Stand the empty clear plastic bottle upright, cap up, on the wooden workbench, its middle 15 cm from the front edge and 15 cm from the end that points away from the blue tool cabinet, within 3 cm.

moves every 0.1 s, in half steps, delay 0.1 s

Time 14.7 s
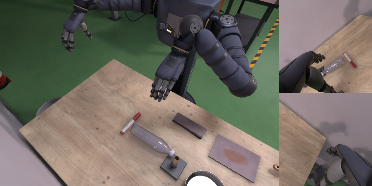C552 R431621422500600500437500423096t515488623i521606624m504606625r487607622l472604602e431614509 L520624357500600500563500578096t515512623i521394624m504394625r487393622l472396602e596626358

hold
L499508488502500502500e510502500
L493522470506498508500e532504499
L488538449509498512500e540514502
L485550433511498514500
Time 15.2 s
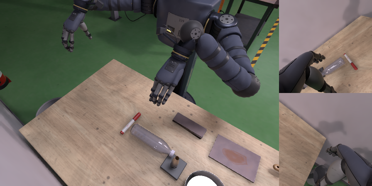C552 R431622422500600500437500423096t515488623i521606624m504606625r487607622l472604602e431614509 L519628353496600503563500578096t515512623i521394624m504394625r487393622l472396602e599627358

L483558427511498516500
L481562429513498519500
L481564433513498519500e511550512
L483570437511496518500
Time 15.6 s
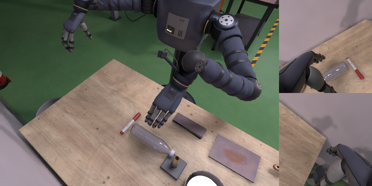C552 R431622422500600500437500423096t515488623i521606624m504606625r487607622l472604602e431614509 L514640338484598513562499579096t515512623i521394624m504394625r487393622l472396602e605634359

L484572447511496516500
L488570459509498514500
L491562476507498512500
L495548488506498508500
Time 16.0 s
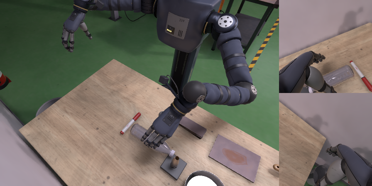C552 R431622422500600500437500423096t515488623i521606624m504606625r487607622l472604602e431614509 L511656327473594521560499580096t515512623i521394624m504394625r487393622l472396602e607644362

L498528494502500506500
L500512498
hold
hold
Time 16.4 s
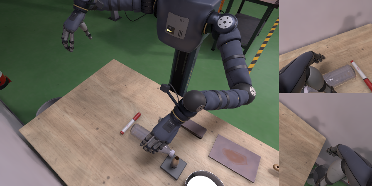C552 R431621422500600500437500423096t515488623i521606624m504606625r487607622l472604602e431614509 L510661326470593523560500580096t515512623i521394624m504394625r487393622l472396602e608648364

L500504502t500499500i500501500m500501500r500501500l500501500
L502528500t500496501i500505501m500505500r500505500l500503502
L506554498500498500500t500495501i500506501r500505500
L506568498t500494501i500505501m500505500r500505500
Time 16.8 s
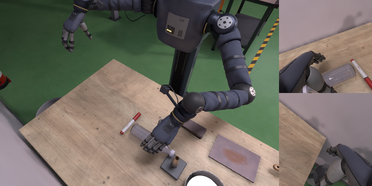C552 R431621422500600500437500423096t515488623i521606624m504606625r487607622l472604602e431614509 L511665326470593522560500580096t515510624i521398625m504397625r488397622l472397603e609649365

L502568498m500501500r500504500l500504502
L500550500t500489502i500505501m500502500
L502530502t500497501i500501500
L502512502t500492501i500503500m500503500
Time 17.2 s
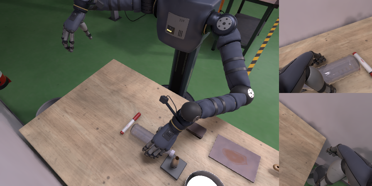C552 R431621422500600500437500423096t515488623i521606624m504606625r487607622l472604602e431614509 L511678326469593522560500580084t515501625i521404626m504400625r488401622l472402605e611655367

L500502500t500503499i500498499m500501500
Lt500497500i500502500m500502500
Lt500500499i500505500m500507500r500508500l501503501
Lt500492499i500512500m500512500r500512500l501506503
Lt500493499i500510500m500512500r500512500l500506503
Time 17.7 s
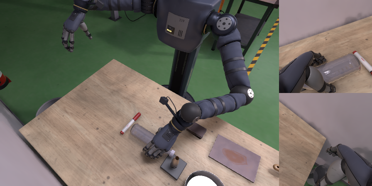C552 R431621422500600500437500423096t515488623i521606624m504606625r487607622l472604602e431614509 L511679326469593522559500580078t515498625i521406626m504404625r488403622l472403606e612655368

Lt500491500i500510500m500512500r500512500l500512502
Lt500499500i500501500m500501500r500506500
Lt500486499i500507499m500503499r500505500l500508500
Lt502471495i500514498m500506499
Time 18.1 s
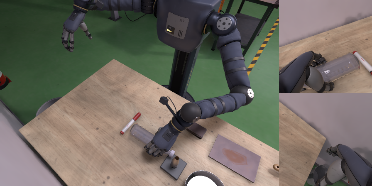C552 R431621422500600500437500423096t515488623i521606624m504606625r487607622l472604602e431614509 L511679326469593522559500580058t515490625i521417626m504418625r488419622l473416609e612655368

Lt503461490i499521497m500510498
L502488500i499521497r500506499
L502468500t502464490i499525496m500513498r500507499l500505500
L500448500t501468491i500524496m500512498
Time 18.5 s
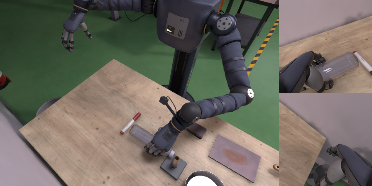C552 R431622422500600500437500423096t515488623i521606624m504606625r487607622l472604602e431614509 L511678326469593522559500580051t516484624i520417625m504418625r487419622l472419609e612655368

L498436502t501471493i500520497m501510498
L494436504t500475495i500516498m501507499
L492448506t499479496i500513498m501505499r501503500
L494468506t499483497i501511499m500504500
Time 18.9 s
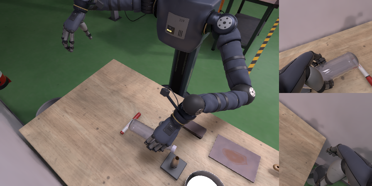C552 R431621422500600500437500423096t515488623i521606624m504606625r487607622l472604602e431614509 L511665326469593522559500580051t516486624i520419625m504420625r487421621l472422609e610650365

L498486504t498485498i501510499
Lt498485498m500503500r500502500
Lt499482497i500511499m500504499
Lt500479497i499512499r500503500
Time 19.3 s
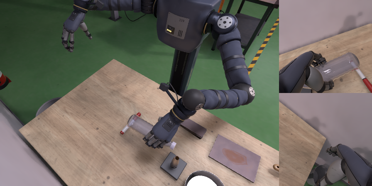C552 R431621422500600500437500423096t515488623i521606624m504606625r487607622l472604602e431614509 L510661327469593522559500580053t515488624i521419625m504420625r488421622l472422609e608649364

L496494506496502498500t500476496i499514498m500505499
L491486518488510497500t500475496
L483478531480516499500r500504499e500490494
L476472543474520499500
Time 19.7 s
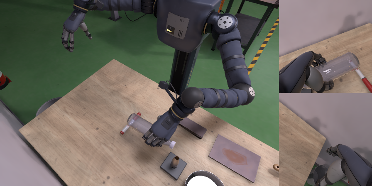C552 R431622422500600500437500423096t515488623i521606624m504606625r487607622l472604602e431614509 L509660329471594519562503578052t515487624i521419625m504420625r488421622l472422609e608648364

L472472553472522497500
L467476559470524497500t500477496r500503500
L469480561470524497500
L469480561472524497500
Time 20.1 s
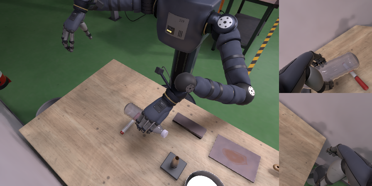C552 R431621422500600500437500423096t515488623i521606624m504606625r487607622l472604602e431614509 L503654339475597503574517565052t515487624i520419625m504420625r487422621l472422609e606647363

L469484561472524497500
L471486559472524499500
L471488561472522499500
L469490561470522497500
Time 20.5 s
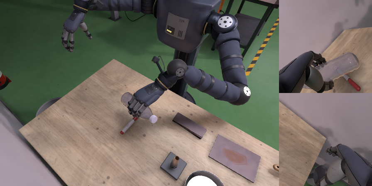C552 R431621422500600500437500423096t515488623i521606624m504606625r487607622l472604602e431614509 L497650352475596486585528545052t515487624i520419625m504420625r487422622l472422609e602647363

L467492561470524497500
L467492561472524497500
L469494561472524499500
L471496561470524499500
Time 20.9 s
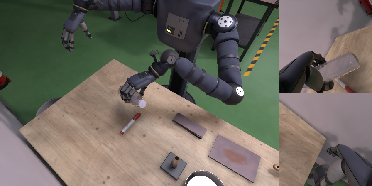C552 R431622422500600500437500423096t515488623i521606624m504606625r487607622l472604602e431614509 L490648365474591469591534522052t515487624i520419625m504420625r487422622l472422609e594646363

L471498561470522497500e468492501
L471498559472522497500
L471498559472524497500
L471500561470524497500
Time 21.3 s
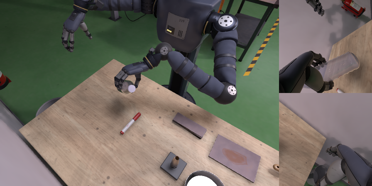C552 R431621422500600500437500423096t515488623i521606624m504606625r487607622l472604602e431614509 L483647378468583454594534498052t515487624i520419625m504420625r487422622l472422609e587645364

L471500561470524499500
L471502563472524499500
L471506561472522497500
L471508561470522497500
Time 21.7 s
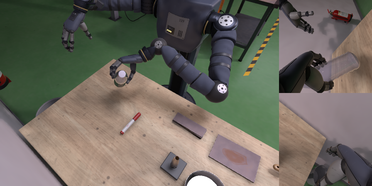C552 R431622422500600500437500423096t515488623i521606624m504606625r487607622l472604602e431614509 L476647391460572443592529473052t515487624i520419625m504420625r487422622l472422609e578644365

L471510559470524497500
L472512557472524497500e464488510
L474516555472524499500e466488511
L474520555472524499500
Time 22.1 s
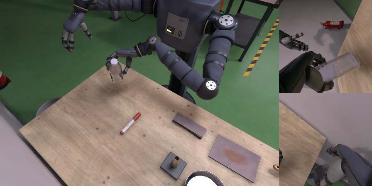C552 R431621422500600500437500423096t515488623i521606624m504606625r487607622l472604602e431614509 L469649404451559436586518452052t515487624i520419625m504420625r487422622l472422609e569643368

L476526551472522497500t499478496i501513499
L480532543474522497500
L485536533478518499500
L491538522482514499500
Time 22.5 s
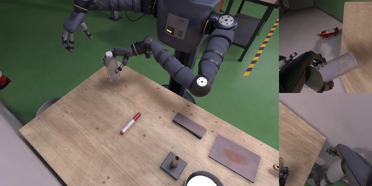C552 R431621422500600500437500423096t515488623i521606624m504606625r487607622l472604602e431614509 L464654415441546434576505435052t515487624i521419625m504420625r487422622l472422609e562642371

L495532514488510499500
L500524506
L500514502
hold
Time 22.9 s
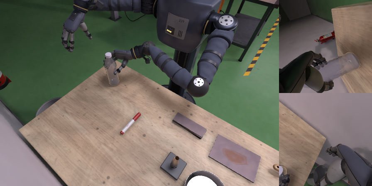C552 R431621422500600500437500423096t515488623i521606624m504606625r487607622l472604602e431614509 L462661418436539434571498430052t515487624i521420625m504420625r487422622l472422609e562645373

L500504498500500498500
hold
Lt501478496
Lt501489499i500506500m500502500r500502500l500501500
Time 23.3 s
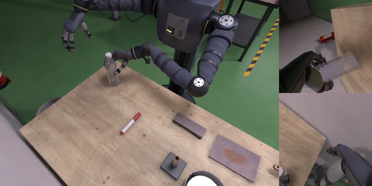C552 R431621422500600500437500423096t515488623i521606624m504606625r487607622l472604602e431614509 L462661419436539434571498429052t514487624i521420625m504421625r487422622l472422609e562645373

Lt500499500i501500500m500501500r501500500l501500500
Lt500501500i500499500m500498500r500498500l500498500
Lt500502500i500497500m500497500r500497500l500497500
Lt500503500i500496500m500496500r500496500l500496500
Lt501507500i500492500m500492500r500490500l500490500
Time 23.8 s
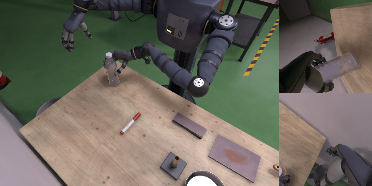C552 R431622422500600500437500423096t515488623i521606624m504606625r487607622l472604602e431614509 L462662418436540434571498430058t514490624i521417626m504418625r488419622l472420609e562645373

Lt501514500i500486500m500485500r500484500l500483497
Lt501516500i500484500m500483500r500482500l500483495
Ll500489495
hold
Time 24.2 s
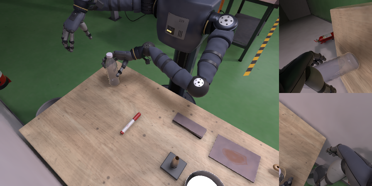C552 R431621422500600500437500423096t515488623i521606624m504606625r487607622l472604602e431614509 L462662418436540434571498430092t515507624i522399626m504401625r488400622l472401605e562645373

Li499500500
hold
L510490508
L525470523
L535448535
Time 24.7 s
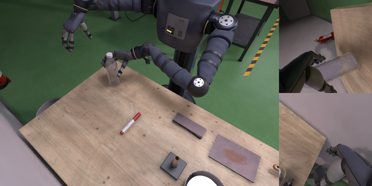C552 R431622422500600500437500423096t515488623i521606624m504606625r487607622l472604602e431614509 L463661419436540434571498430096t515509624i521398625m504398625r488398622l473400605e562645373

L540426542e474458501
L536410540
L531404535
L523408527
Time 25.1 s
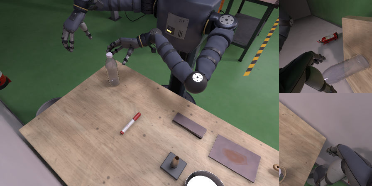C552 R431621422500600500437500423096t515488623i521606624m504606625r487607622l472604602e431614509 L471645427436540434571498429096t515509624i521398625m504398625r488398622l473400605e557637373

L515420519
L509444512
L506474504
hold
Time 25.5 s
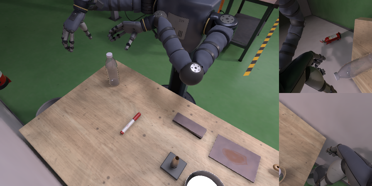C552 R431621422500600500437500423096t515488623i521606624m504606625r487607622l472604602e431614509 L475629432436540434571498429096t515509624i521398625m504398625r488398622l473400605e551626375

hold
hold
hold
hold
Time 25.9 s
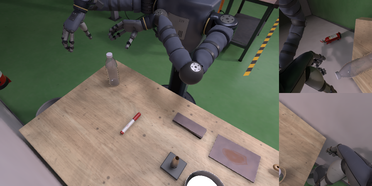C552 R431621422500600500437500423096t515488623i521606624m504606625r487607622l472604602e431614509 L475628432436540434571498430096t515509624i521398625m504398625r488398622l473400605e551626375

hold
L500500500
hold
hold
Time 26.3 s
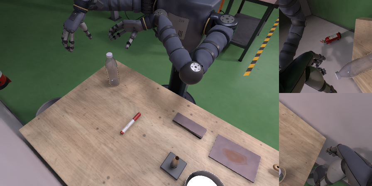C552 R431621422500600500437500423096t515488623i521606624m504606625r487607622l472604602e431614509 L475628432436540434571498430096t515509624i521398625m504398625r488398622l473400605e551626375

done
